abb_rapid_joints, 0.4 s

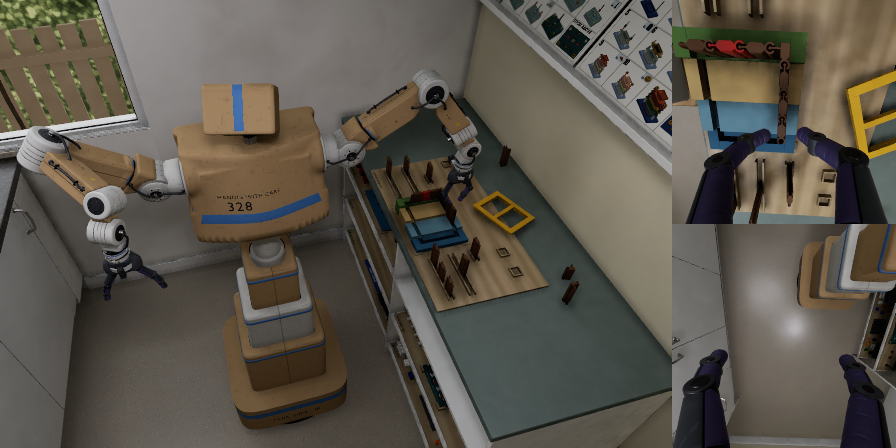R joints -8 133 17 136 -60 31 65, 255 -380 269, 0 0 -100, 0 100 0, 126, tips 0 -74 146, 0 74 147. L joints 4 127 -86 99 -7 30 3, 39 678 136, 0 -2 -100, -8 100 -2, 30, tips 0 23 146, 0 -23 146. Torso joints 586. Base. Camera 1193 -68 1390, -67 18 -72, 27 96 -1
T_ROB_R: MoveAbsJ [-8.4,132.6,17.5,136.2,-59.7,31.1,64.9], vmax, fine, tool0;
T_ROB_R: g_MoveTo 126.1;
T_ROB_R: Set_thumb [0.0,-74.4,146.1];
T_ROB_R: Set_index [0.0,73.6,146.7];
T_ROB_L: MoveAbsJ [4.0,127.3,-86.2,98.7,-7.3,29.8,3.2], vmax, fine, tool0;
T_ROB_L: g_MoveTo 29.7;
T_ROB_L: Set_thumb [0.0,23.2,145.8];
T_ROB_L: Set_index [0.0,-23.1,146.3];
Set_torso [585.8];
Set_base [0.0,0.0,0.0];

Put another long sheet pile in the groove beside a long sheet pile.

T_ROB_R: MoveAbsJ [-8.5,132.6,17.5,136.1,-59.7,31.0,64.9], vmax, fine, tool0;
T_ROB_L: MoveAbsJ [10.2,127.7,-91.9,98.5,-9.1,29.7,16.8], vmax, fine, tool0;
T_ROB_L: g_MoveTo 29.8;
T_ROB_L: Set_thumb [0.0,23.4,145.7];
T_ROB_L: Set_index [0.0,-23.4,146.2];
Set_base [0.1,0.0,0.0];
